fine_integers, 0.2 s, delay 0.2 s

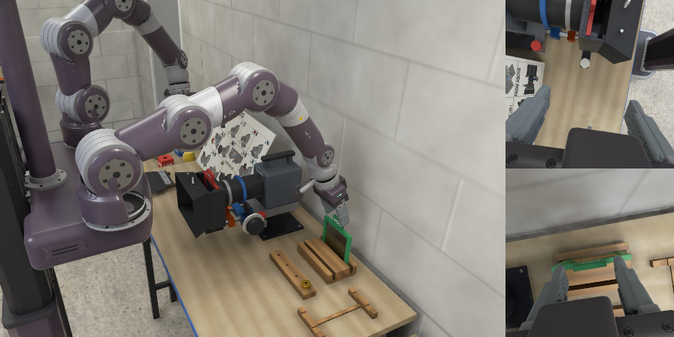R 640 -162 167, 37 0 -93, 0 -100 0, 58. L 352 256 305, -1 -34 -94, -100 2 0, 94. Base. Camera -12 -923 823, 40 79 -47, 89 -45 1
63971,-16162,16655,30842,-21,5933,5827,35178,25621,30510,20070,-20523,3532,9400,0,0,0

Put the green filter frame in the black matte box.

64880,-16125,14276,30816,-3,6043,5827,35197,25625,30497,20042,-20541,3524,9400,-2,7,1
